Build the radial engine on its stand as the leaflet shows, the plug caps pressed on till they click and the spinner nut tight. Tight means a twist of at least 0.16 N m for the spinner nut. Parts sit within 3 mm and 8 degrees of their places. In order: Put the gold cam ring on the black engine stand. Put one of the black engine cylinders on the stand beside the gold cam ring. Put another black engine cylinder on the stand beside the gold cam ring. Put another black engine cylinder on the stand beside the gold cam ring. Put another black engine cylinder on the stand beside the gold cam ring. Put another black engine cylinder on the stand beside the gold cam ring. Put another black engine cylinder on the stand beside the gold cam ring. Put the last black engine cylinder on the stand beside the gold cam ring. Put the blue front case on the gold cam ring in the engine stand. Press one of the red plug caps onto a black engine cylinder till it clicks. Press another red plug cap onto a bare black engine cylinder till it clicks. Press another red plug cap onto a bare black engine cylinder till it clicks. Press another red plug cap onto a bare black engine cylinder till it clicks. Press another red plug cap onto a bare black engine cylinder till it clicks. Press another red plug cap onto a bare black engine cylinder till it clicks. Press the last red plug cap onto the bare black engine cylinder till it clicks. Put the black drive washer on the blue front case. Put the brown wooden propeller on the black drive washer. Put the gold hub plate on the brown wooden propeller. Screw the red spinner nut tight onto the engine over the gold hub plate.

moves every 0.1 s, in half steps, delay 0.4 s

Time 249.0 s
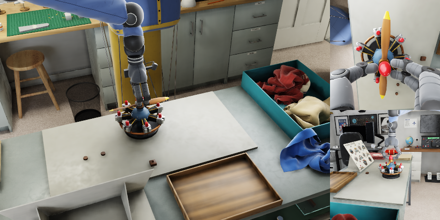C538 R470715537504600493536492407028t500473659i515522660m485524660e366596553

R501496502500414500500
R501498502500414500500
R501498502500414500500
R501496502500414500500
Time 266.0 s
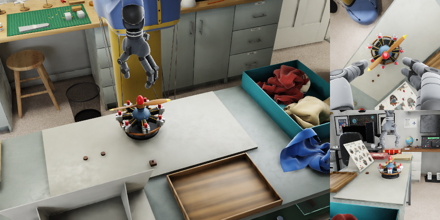C538 R470686537501600500585499447089t500443677i515555678m485555678e368572560

hold
hold
hold
hold
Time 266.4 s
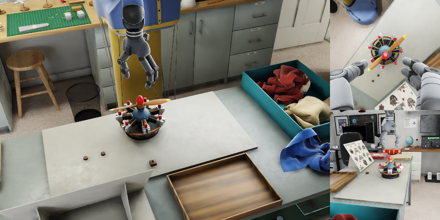C538 R470686537501600500585499447089t500443677i515555678m485555678e368572560

done
